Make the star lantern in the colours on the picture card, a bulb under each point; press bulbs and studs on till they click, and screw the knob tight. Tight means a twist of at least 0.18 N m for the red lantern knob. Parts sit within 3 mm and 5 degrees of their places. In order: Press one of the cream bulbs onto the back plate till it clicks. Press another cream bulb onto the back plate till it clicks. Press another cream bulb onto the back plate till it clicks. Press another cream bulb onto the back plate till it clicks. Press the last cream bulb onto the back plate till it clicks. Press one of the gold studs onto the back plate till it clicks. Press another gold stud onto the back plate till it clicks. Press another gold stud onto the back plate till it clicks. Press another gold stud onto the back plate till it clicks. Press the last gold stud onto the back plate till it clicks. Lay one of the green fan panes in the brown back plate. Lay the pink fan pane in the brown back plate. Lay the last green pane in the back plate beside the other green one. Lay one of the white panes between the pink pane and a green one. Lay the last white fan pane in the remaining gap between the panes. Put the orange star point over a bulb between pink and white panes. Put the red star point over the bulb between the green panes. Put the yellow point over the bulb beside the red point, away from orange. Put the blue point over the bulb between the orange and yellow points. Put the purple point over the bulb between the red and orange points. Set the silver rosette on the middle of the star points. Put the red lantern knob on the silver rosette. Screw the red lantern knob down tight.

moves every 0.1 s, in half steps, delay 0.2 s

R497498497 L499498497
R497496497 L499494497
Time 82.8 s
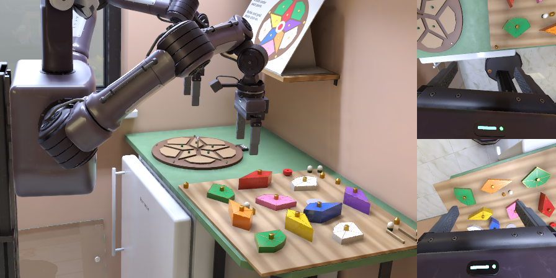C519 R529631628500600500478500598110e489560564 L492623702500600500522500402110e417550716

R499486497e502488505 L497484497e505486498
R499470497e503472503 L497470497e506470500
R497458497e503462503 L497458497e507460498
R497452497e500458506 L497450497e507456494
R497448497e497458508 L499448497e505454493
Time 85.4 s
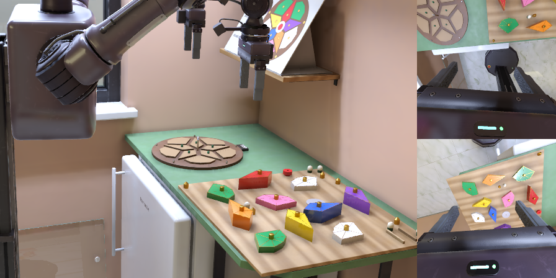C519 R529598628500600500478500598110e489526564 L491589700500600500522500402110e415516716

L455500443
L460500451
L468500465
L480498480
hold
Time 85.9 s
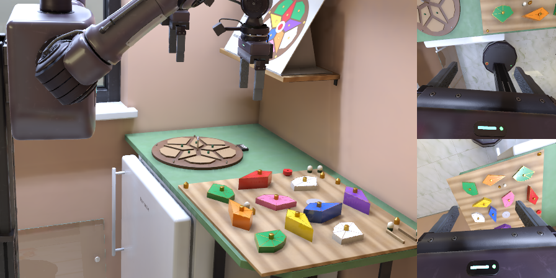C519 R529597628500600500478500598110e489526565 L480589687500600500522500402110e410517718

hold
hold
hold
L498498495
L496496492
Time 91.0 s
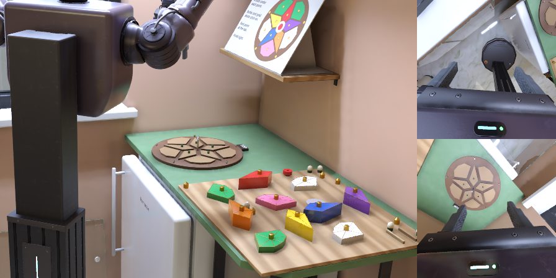C519 R477605760503600508405500532071e511525691 L384589750500600500596500473110e321517706

R581532453510506495500
R581532453510506495500
R582530451510506495500
R585530450510506495500
R586532453510506495500
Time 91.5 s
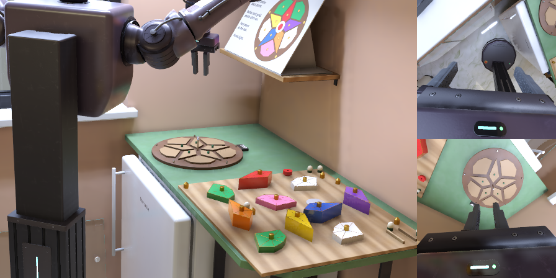C519 R501615748507598518407500537024e530533673 L384589750500600500596500473110e321517706

R585538455510506495500
R587538462510506495500
R589536467509506493500e526588437
R588540471509506493500e518596440
R590546471508506495500e508590439
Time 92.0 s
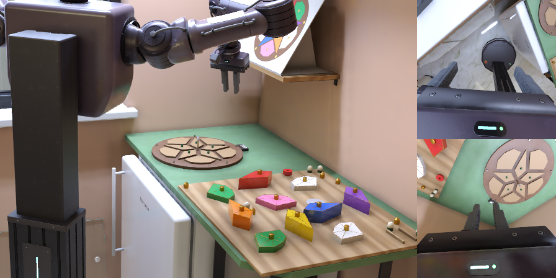C519 R525625736512595528409499542024e543553650 L385589750500600500596500473110e321517706

R591548472509506493500
R591546478511508493500
R589546484511508493500
R589548490509506493500e492522469
R587550502509506493500e498500489
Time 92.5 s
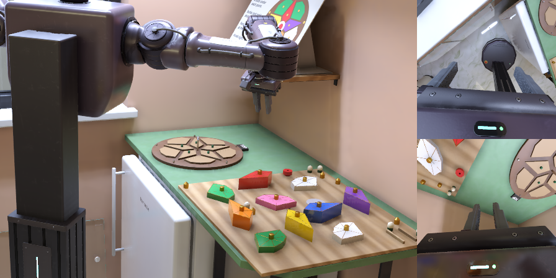C519 R551638729519592535412499548024e544576633 L385589750500600500596500473110e321517707

R585552512510506495500e501490503
R584552516510504495500
R579554517511504493500
R571560516509504493500
R563566515508504495500
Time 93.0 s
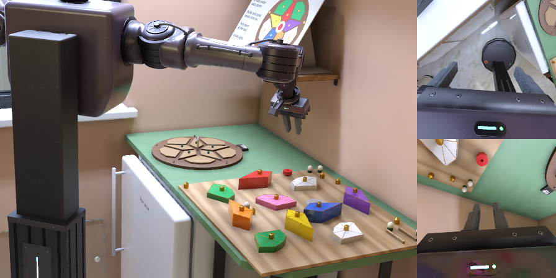C519 R576654731525587541415500552024e543578630 L385589750500600500596500473110e321517707

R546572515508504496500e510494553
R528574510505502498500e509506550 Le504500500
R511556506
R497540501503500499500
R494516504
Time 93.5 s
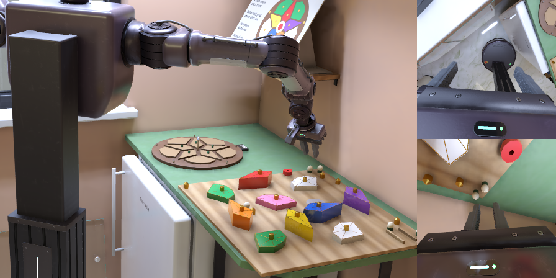C519 R591674733530584545417500555024e546576640 L385589750500600500596500473110e321517706

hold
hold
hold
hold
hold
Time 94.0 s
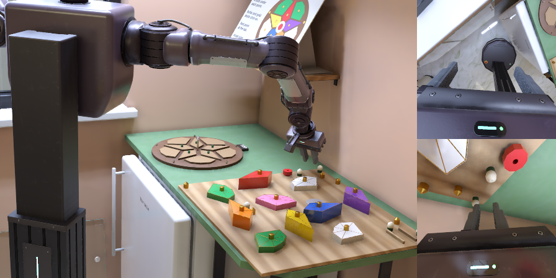C519 R590677734530584546417500555024e546577643 L385589750500600500596500473110e321517706

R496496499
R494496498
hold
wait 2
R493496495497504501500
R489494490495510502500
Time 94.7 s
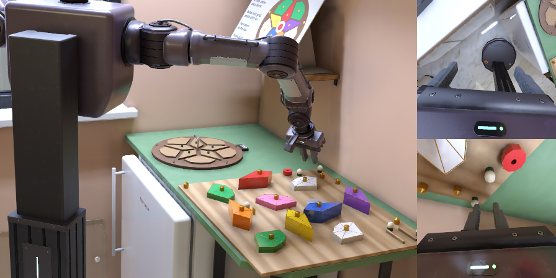C519 R590677734530584546417500555024e546577643 L385589750500600500596500473110e321517706

R482496485492518505500
R476498478490524509500
R472496477490526511500
R474496473488528510500
R477496476490526511500
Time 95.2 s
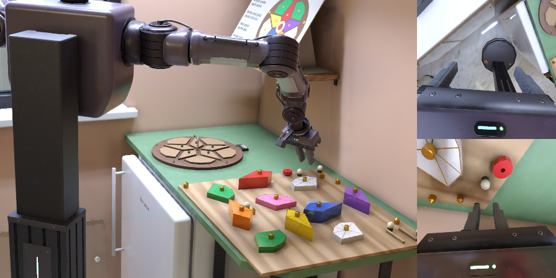C519 R586677730531588535426500567024e546576643 L385589750500600500596500473110e321517706

R480496480492522510500
R484500486493516506500
R491504490497508503500
hold
hold
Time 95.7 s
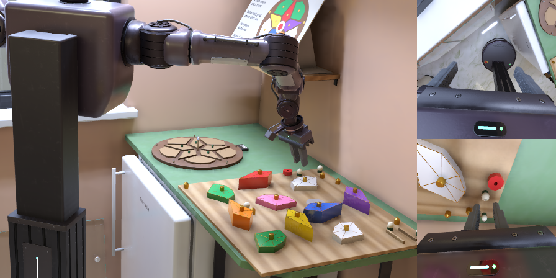C519 R581677725530593522441500581024e546576645 L385589750500600500596500473110e321517706

hold
R496510499
R494522500
R494524500
R496520499
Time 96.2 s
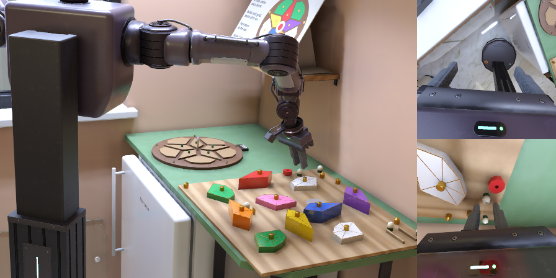C519 R581680725529593521442500581024e546576646 L385589750500600500596500473110e321517706

R499516497500500500500
R497512497500500500476
R496506499500500500500
R496502499
hold
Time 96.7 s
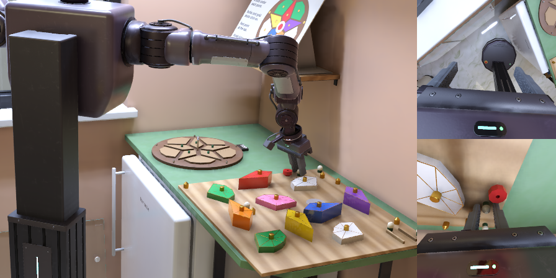C519 R581685725529593521442500581024e546577649 L385589750500600500596500473110e321517706

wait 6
R499500497
hold
hold
hold
R499482497
R500466496
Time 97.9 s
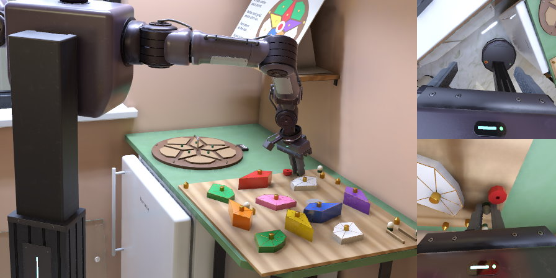C519 R580685725529593521442500581015e546577649 L384589750500600500596500473110e321517706

R498466499500494500500
R496476499500486500500
R496486499500476500500
R498494499500470500500
R498498499500466500500
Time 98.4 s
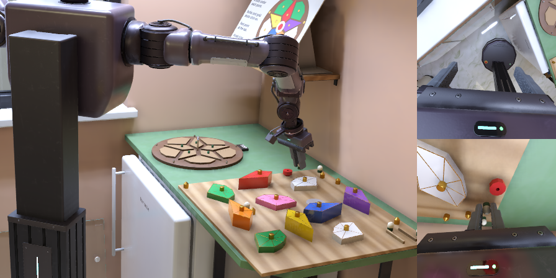C519 R580679724527593523435500576015e546577645 L385589750500600500596500473110e321517706

R498498499500464500500
R499496497500466500500
R498494499503468499500
R498488499503474499500
R494482498500482500500
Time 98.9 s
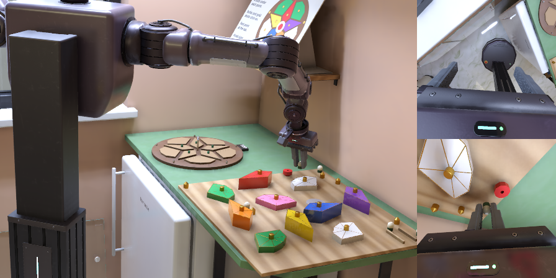C519 R581679724518593531414500551015e546577641 L385589750500600500596500473110e321517706

R474482501
R451484505
R433488503
R425492500
R436496500
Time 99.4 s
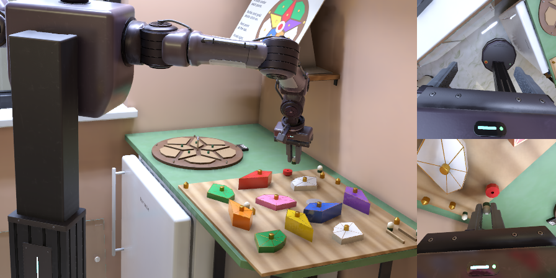C519 R574675725515593533409500542015e545576638 L385589750500600500596500473110e321517706

R446498501
R436498511
R421496522
R410498535e510496548
R405502544e509492567
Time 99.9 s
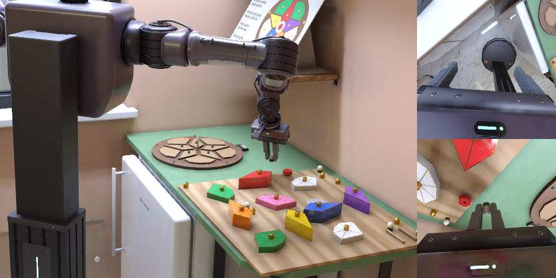C519 R555674727515593533409500542015e545577636 L385589750500600500596500473110e321517706

R408500551e507492579
R414498553e504492587
R419496557e494496592
R418496559500498500500e492498597
R418500561
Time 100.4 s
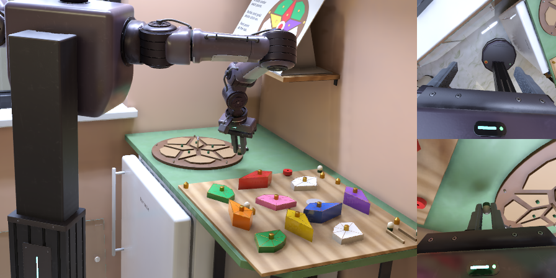C519 R531675741515593533409500542015e546575654 L384589750500600500596500473110e321517706

R421502564
R432506558
R447508546
R469512527
R486516510e488504526
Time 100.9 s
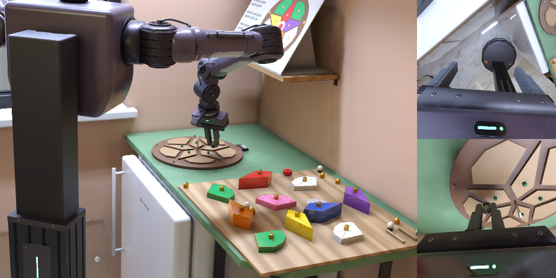C519 R510676758515593533409500541015e541576679 L384589750500600500596500473110e321517706

R496510500
R501502498
hold
hold
hold
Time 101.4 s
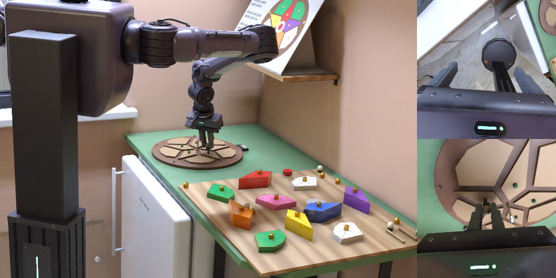C519 R508679760515593533409500541015e538577686 L384589750500600500596500473110e321517706

hold
R499500497
R501504498
R503508499
R501506498
R500504496
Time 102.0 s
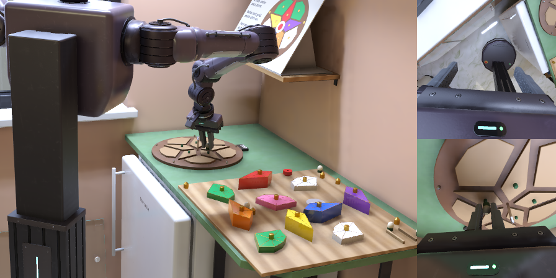C519 R508679761515593533409500541015e538577686 L384589750500600500596500473110e321517706

R500506496
R499508497
R498508499
R501508498
R501508496
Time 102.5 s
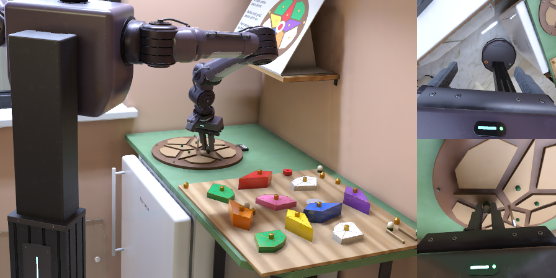C519 R508682761515593533409500541015e538578686 L384589750500600500596500473110e321517706

R501506496
R499498497
hold
hold
hold
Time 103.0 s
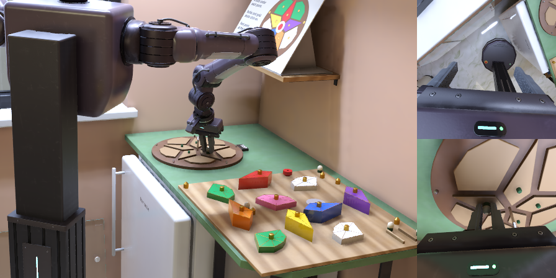C519 R508683761515593533409500541015e537579686 L384589750500600500596500473110e321517706

hold
hold
R501498498500500500514
R501498498500500500513
hold
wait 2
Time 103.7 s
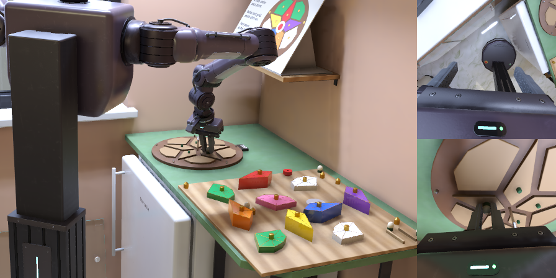C519 R508683761515593533409500541015e537579686 L384589750500600500596500473110e321517706

hold
hold
R500486494
R500470487500498500500
R508466462497490501500
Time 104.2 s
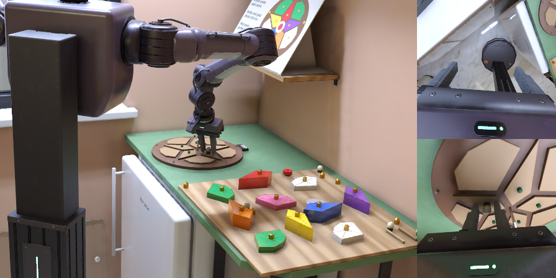C519 R508683760515593533409500541028e537579686 L384589750500600500596500473110e321517706

R516470427492480504500
R524478407490474503500
R526488396490472503503
R524496394489470502500
R523500391489470502500
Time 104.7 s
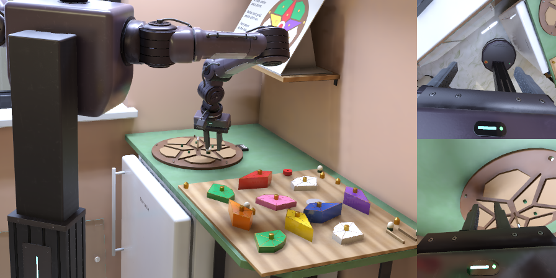C519 R513675744508595530403500526028e544575670 L384589750500600500596500473110e321517706

R523500391489470502500
R524496389489470500500
R525498388490470498500
R527502386488470498500e471510395
R526502388488470498500e461516403
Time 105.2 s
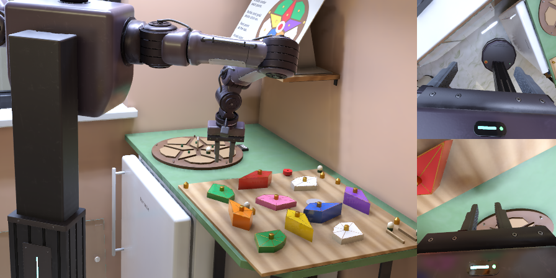C519 R520675713499598521400500497031e545576638 L385589750500600500596500473110e321517706

R523498391488470498500e458510407
R521496391488470498500e452500416
R523496393489470496500e448498423
R524498396489470496500
R524500394489470496500
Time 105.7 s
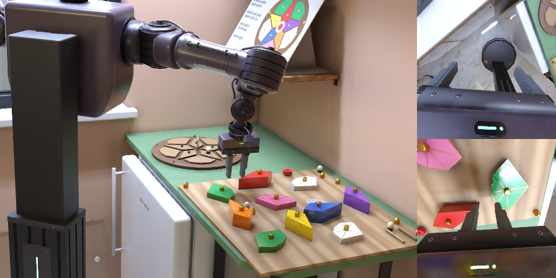C519 R528675682497599510405500468031e533579609 L385589750500600500596500473110e321517706

R522504401491472495500
R517508413491474495500e454486457
R514512439493482495500e470492476
R509516471497492497500
R502514490
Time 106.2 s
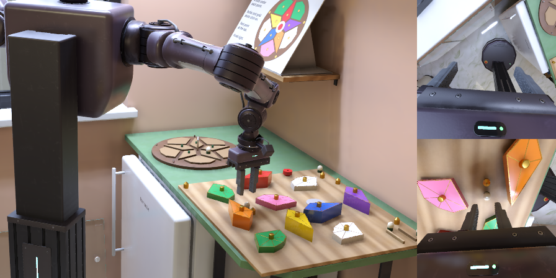C519 R534676656500600501417500444031e518574592 L385589750500600500596500473110e322517707

hold
hold
hold
R497510501
R498524506
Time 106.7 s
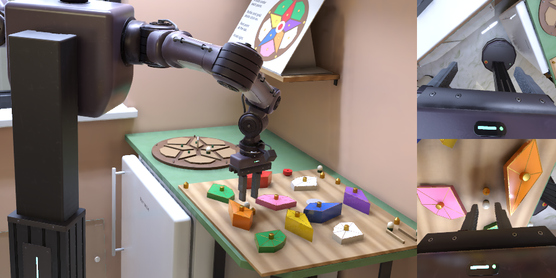C519 R535678654501600500418500443031e517574592 L385589750500600500596500473110e322517707

R498524506
R498520499
R497518497
R494514498500500500469
R496508499
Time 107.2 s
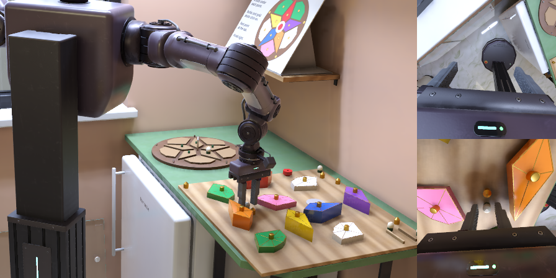C519 R535684655501600500418500443031e520574594 L385589750500600500596500473110e322517707

R498504499e501508498
hold
hold
hold
hold
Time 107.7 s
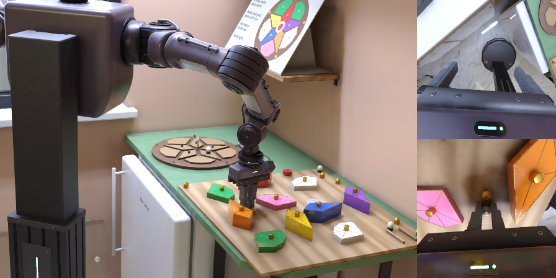C519 R535686655501600500418500443015e521576595 L385589750500600500596500473110e322517707

hold
R498478499
R498458506
R490452528
R479456552
R471470579e553516552
R465484594e570518575
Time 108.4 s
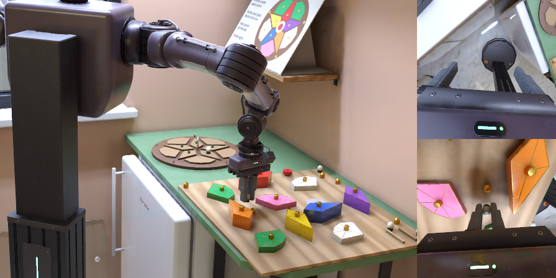C519 R534679658501600500418500443015e521574594 L385589750500600500596500473110e322517707

R462490597e574508594
R459494594e567506602
R457496593
R455500592
R458500595
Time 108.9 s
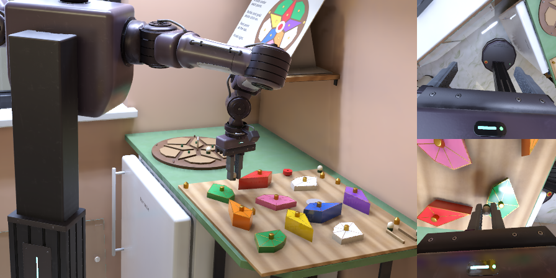C519 R525674683501600499418500443015e538577616 L385589750500600500596500473110e322517707

R459500598
R458502595
R457502593
R457500593
R455500592e477496615
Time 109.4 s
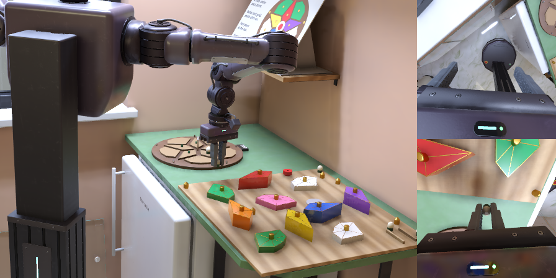C519 R513675710501600499418500443015e546575652 L385589750500600500596500473110e321517706

R454502594e469498608
R454502594e462498603
R456498595e457502593 Le504500501
R461496594e451506586
R467502584e449506575
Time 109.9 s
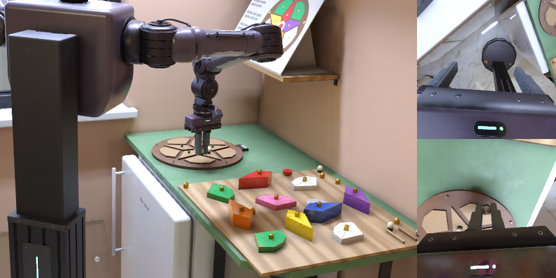C519 R501676736501600499418500443015e539575683 L384589750500600500596500473110e321517706

R474508569
R485516541
R493520514
R497510501
hold
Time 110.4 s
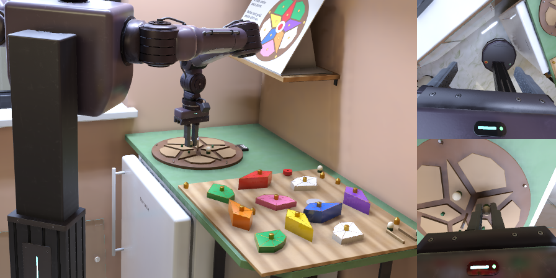C519 R493678757501600499418500443015e527577701 L384589750500600500596500473110e321517706

hold
R501500498
hold
R497504501
R497508501
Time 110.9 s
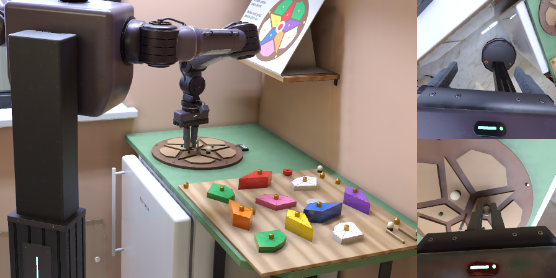C519 R492680758501600500418500443015e527578701 L384589750500600500596500473110e321517706

R497506501
R498504499
R498504499
R499506497
R499508497
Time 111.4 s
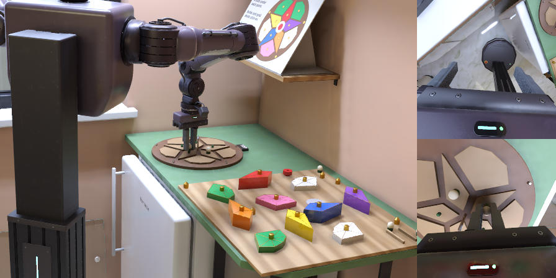C519 R492682759501600499418500443015e526579702 L384589750500600500596500473110e321517706

R499510497
R499510497
R498508499
R499498497
hold
